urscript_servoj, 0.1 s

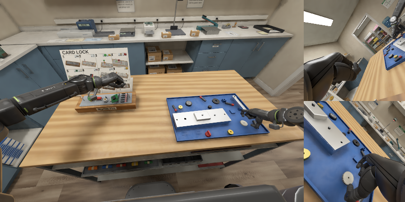R joints 84 101 -108 93 112 -32 -34, 393 -556 32, 0 0 -100, 98 18 0, 30, tips 13 10 91, 13 69 91, 5 37 62, -8 34 56, -18 33 50. L joints 82 51 -97 86 -2 31 78, 596 106 171, 29 -62 -73, -24 69 -68, 0, tips 29 -54 85, 17 -35 54, 4 -34 54, -8 -32 49, -19 -32 46. Torso joints 775. Base. Head -5 48. Camera 131 -8 543, 67 -6 -74, -9 -100 0
servoj([1.4667, 1.7603, -1.8897, 1.6153, 1.9477, -0.5583, -0.5847]) # right
rq_move(159) # right
set_thumb([0.013, 0.010, 0.091]) # right
set_index([0.013, 0.069, 0.091]) # right
set_middle([0.005, 0.037, 0.062]) # right
set_ring([-0.008, 0.034, 0.056]) # right
set_little([-0.018, 0.033, 0.050]) # right
servoj([1.4364, 0.8856, -1.6853, 1.4992, -0.0359, 0.5406, 1.3698]) # left
rq_move(255) # left
set_thumb([0.029, -0.054, 0.085]) # left
set_index([0.017, -0.035, 0.054]) # left
set_middle([0.004, -0.034, 0.054]) # left
set_ring([-0.008, -0.032, 0.049]) # left
set_little([-0.019, -0.032, 0.046]) # left
set_torso([0.775])
set_base([0.000, 0.000, 0.0000])
set_head([-0.0859, 0.8377])

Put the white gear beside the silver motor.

servoj([1.4592, 1.7472, -1.9131, 1.6069, 1.9658, -0.5288, -0.6009]) # right
set_middle([0.005, 0.037, 0.063]) # right
set_ring([-0.009, 0.034, 0.056]) # right
set_thumb([0.029, -0.055, 0.085]) # left
set_index([0.017, -0.035, 0.053]) # left
set_ring([-0.008, -0.032, 0.050]) # left
set_little([-0.018, -0.031, 0.046]) # left
set_base([0.000, 0.000, -0.0001])
